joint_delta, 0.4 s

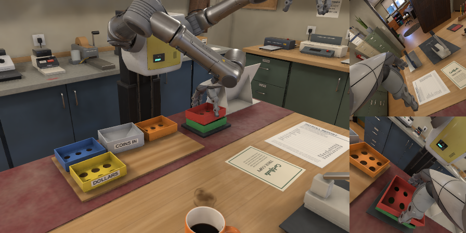R joints 102 43 -118 85 -36 82 39, 522 -123 76, 1 1 -100, -100 3 -1, 94, tips 10 -4 134, 26 105 135, 7 107 135, -11 109 132. L joints 112 38 -64 49 -102 89 -146, 750 62 454, 0 0 -100, -100 0 0, 104, tips 9 10 133, 25 -112 135, 6 -113 135, -11 -113 131. Torso joints 701. Camera 1186 -882 505, -68 61 -42, 67 75 1

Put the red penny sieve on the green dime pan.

R498502503499516493520485t502540499i498476501m499486500r500497500
